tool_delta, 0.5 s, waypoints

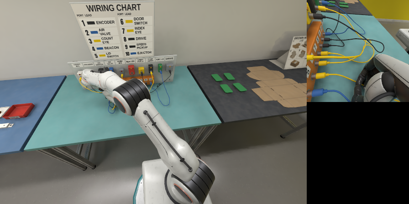R -242 647 605, -6 91 42, 90 23 -37, 0, tips 24 57 155, 27 76 157, 9 61 106, -14 57 93, -30 56 85. Base. Head -8 49. Camera 1503, 0 75 66, 100 0 0

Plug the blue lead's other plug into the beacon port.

R502495500500500500500t501507497i501491496m500500498r500500499l500500499 B500500500 E501500
